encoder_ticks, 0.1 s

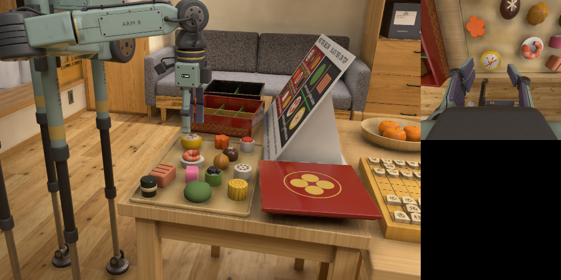R joints 100 97 -77 126 104 -96 27, 530 -224 836, 0 0 -100, -1 -100 0, 68. Torso joints 562. Base. Camera 751 -1067 1133, -18 91 -37, 98 21 2
3189,3153,1175,3479,3228,953,2359,68,562,0,0,2048

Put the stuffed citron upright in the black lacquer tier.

3185,3150,1168,3478,3221,956,2361,68,562,0,0,2048
